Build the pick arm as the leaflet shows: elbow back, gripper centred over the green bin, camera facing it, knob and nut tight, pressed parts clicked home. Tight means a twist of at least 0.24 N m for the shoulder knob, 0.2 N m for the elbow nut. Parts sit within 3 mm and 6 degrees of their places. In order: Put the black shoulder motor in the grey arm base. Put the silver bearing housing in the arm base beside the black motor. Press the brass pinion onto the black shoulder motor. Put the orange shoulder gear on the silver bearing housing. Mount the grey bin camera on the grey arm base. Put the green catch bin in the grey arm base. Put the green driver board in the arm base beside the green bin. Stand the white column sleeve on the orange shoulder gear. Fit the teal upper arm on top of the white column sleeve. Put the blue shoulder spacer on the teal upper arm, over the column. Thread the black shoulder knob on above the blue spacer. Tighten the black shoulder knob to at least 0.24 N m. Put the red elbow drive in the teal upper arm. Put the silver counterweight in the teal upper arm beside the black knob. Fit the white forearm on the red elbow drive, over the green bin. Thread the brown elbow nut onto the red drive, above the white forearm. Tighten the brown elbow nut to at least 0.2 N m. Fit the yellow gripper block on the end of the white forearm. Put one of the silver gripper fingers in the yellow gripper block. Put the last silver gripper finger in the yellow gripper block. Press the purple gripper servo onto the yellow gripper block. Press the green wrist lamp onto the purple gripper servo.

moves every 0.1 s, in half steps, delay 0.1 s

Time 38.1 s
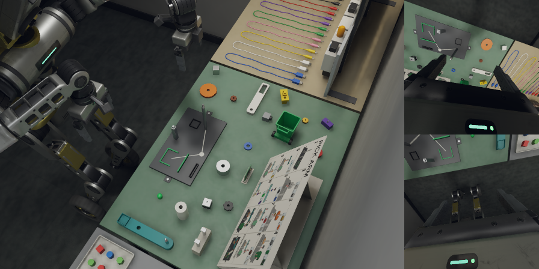C558 R409731404500600500459500409110e354686359 L475733468500600500541500591110e440689530

hold
B502500506
B507500521
R502500501 B513500539
L503502503 B517501551
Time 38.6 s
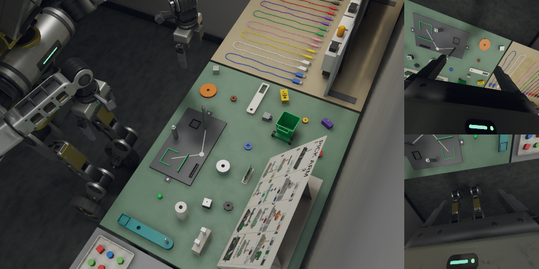C558 R411731406500600500461500408110e358686359 L475733471500600500539500592110e439689532

B517501551
B513501540
B507500522
B506500506
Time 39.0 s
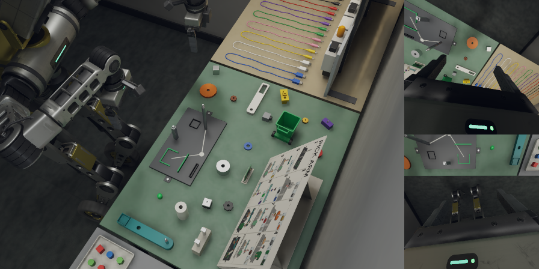C558 R427731415500600500474500403110e380686360 L482733489500600500526500597110e437689544

L499498497 B515500499
B530500498
B544500500
B554500500
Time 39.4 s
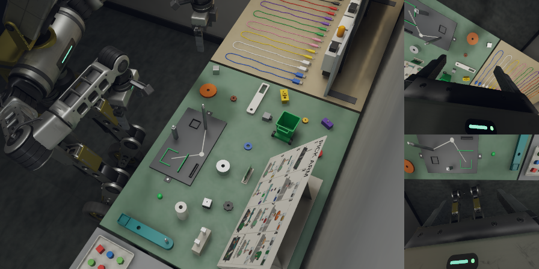C558 R436730413500600500475500403110e388686359 L490732488500600500525500597110e442689543

L501502498 B560500500
B562500500
B559500500
B553500500
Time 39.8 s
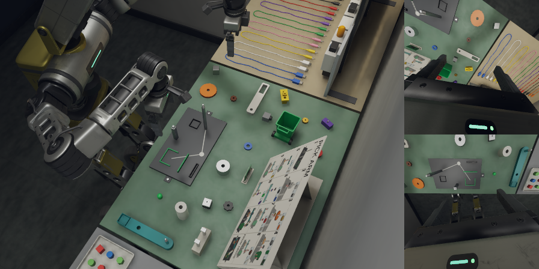C558 R461731407500600500475500403110e411686353 L515733481500600500525500597110e466689537

B544500500
B531500500
B517500500
B506500496
